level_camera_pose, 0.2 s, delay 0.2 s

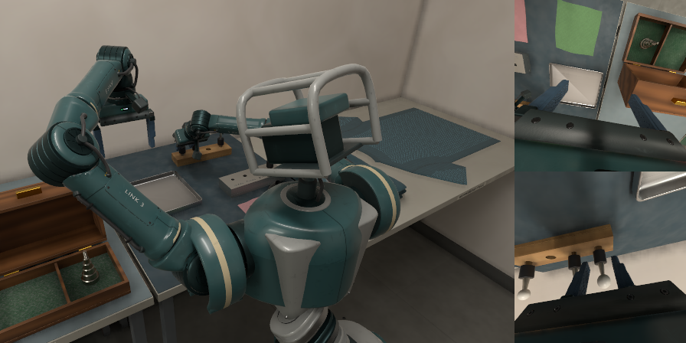R -231 642 1246, -38 71 59, -84 0 -54, 40. L -295 445 845, 0 100 0, -84 0 -54, 110. Base. Camera 718, 2 51 86, 100 -5 0
R442661562462571559416500446040 L426611461500600500416500446110 B500500500

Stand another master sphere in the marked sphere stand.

R440666566462571559416500446040
